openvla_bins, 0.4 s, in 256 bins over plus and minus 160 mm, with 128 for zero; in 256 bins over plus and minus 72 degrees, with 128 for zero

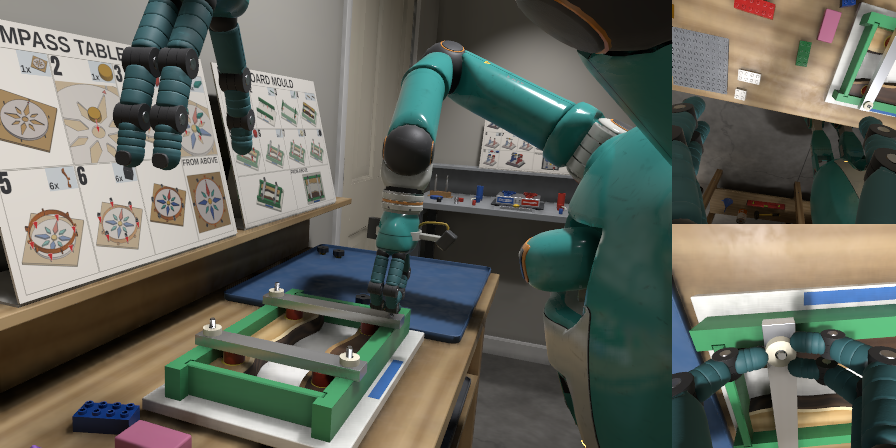R 80 126 808, -10 98 14, -36 10 -93, 15, tips 0 -21 130, 12 13 131, -12 10 131. L -94 -60 388, -5 98 19, 20 -18 96, 126, tips 0 75 145, 12 -74 147, -12 -74 147. Base. Camera 1218, 5 -98 -19

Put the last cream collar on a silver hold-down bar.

128 130 128 128 128 128 1 128 128 128 128 128 128 128 128 128 128 128 128 128 128 128 255 128 128 128 128 128 128 128 128 128 128 128 128
